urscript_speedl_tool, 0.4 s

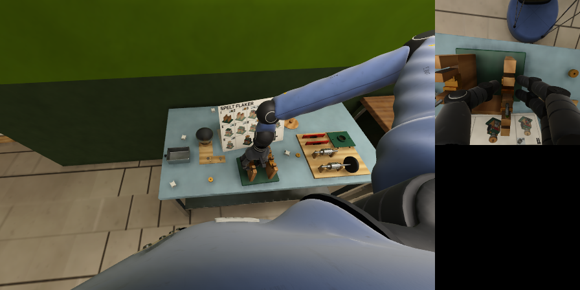R 183 778 378, 0 100 0, -99 0 -13, 31, tips 0 -27 177, 15 27 178, -15 27 178. Base. Camera 897, 0 84 54, 100 0 0

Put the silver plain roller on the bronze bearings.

speedl(in_tool([-0.001, 0.000, -0.004, 0.00, 0.00, 0.00]), a=5)
rq_move(186)
set_thumb([0.000, 0.000, 0.000])
set_index([0.000, 0.000, 0.000])
set_middle([0.000, -0.002, 0.000])
set_base([0.000, 0.000, 0.000])
